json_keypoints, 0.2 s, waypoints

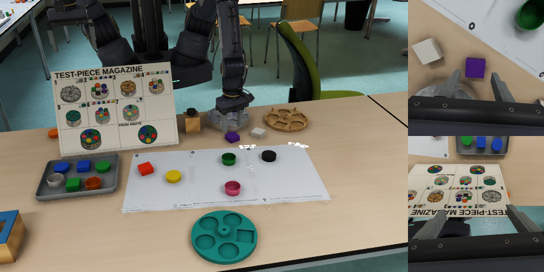R 345 -283 367, 0 0 -100, 0 -100 0, 110. L 481 209 60, 0 0 -100, 28 -96 0, 55. Base. Camera 1547 -141 722, -83 19 -53, 24 97 -3
{"right": {"points": [344.8, -283.3, 486.9, 344.6, -218.2, 367.0, 344.6, -348.2, 366.8]}, "left": {"points": [481.0, 208.9, 180.0, 491.8, 172.9, 60.1, 470.7, 244.4, 59.9]}, "base": [0.0, 0.0, 0.000]}

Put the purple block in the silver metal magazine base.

{"right": {"points": [344.7, -283.1, 486.9, 344.6, -218.0, 367.0, 344.6, -348.0, 366.9]}, "left": {"points": [479.7, 207.8, 171.4, 491.0, 170.3, 51.5, 469.1, 244.7, 51.3]}}
